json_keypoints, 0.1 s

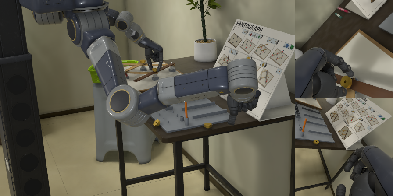R 359 -522 134, 6 30 -95, 70 67 26, 16, tips 18 25 107, 17 68 108, 6 43 74, -10 40 66, -22 39 60. L 518 267 67, 1 2 -100, -96 29 0, 3, tips 0 -34 125, 29 -58 126, 7 -45 70, -10 -42 62, -21 -41 56. Base. Camera -366 -1539 629, 40 86 -33, 90 -44 -6
{"right": {"points": [352.1, -558.4, 247.8, 346.9, -534.1, 129.1, 371.9, -510.3, 138.2], "thumb": [17.6, 25.0, 106.7], "index": [17.3, 68.3, 108.3], "middle": [5.7, 43.2, 74.3], "ring": [-9.8, 39.8, 65.6], "little": [-21.7, 38.6, 60.0]}, "left": {"points": [517.4, 264.1, 187.0, 507.6, 270.3, 67.0, 529.2, 263.6, 67.0], "thumb": [-0.1, -33.7, 124.6], "index": [29.1, -58.1, 125.9], "middle": [6.9, -44.6, 70.0], "ring": [-10.1, -42.0, 62.1], "little": [-21.3, -40.7, 56.5]}, "base": [0.0, 0.0, 0.000]}

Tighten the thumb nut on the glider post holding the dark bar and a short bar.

{"right": {"points": [352.1, -558.2, 247.9, 346.8, -534.1, 129.1, 372.1, -510.0, 138.3], "thumb": [17.6, 24.9, 106.7], "index": [17.3, 68.3, 108.2], "middle": [5.7, 43.2, 74.4], "ring": [-9.9, 39.7, 64.9], "little": [-21.2, 39.3, 59.6]}, "left": {"points": [517.7, 264.2, 186.6, 505.0, 271.3, 66.6, 532.2, 262.8, 66.6], "thumb": [1.9, -28.7, 124.6], "index": [27.1, -64.1, 125.9], "middle": [6.9, -44.6, 70.1], "ring": [-10.2, -42.0, 62.2], "little": [-21.0, -40.8, 56.5]}}
